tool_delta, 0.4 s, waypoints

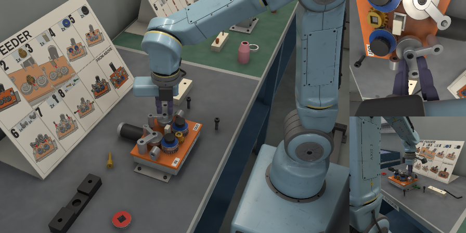R -33 610 723, 0 100 0, -100 0 2, 14. Camera 698, -2 66 75, 100 3 0

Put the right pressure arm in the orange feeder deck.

R500500508500500500486
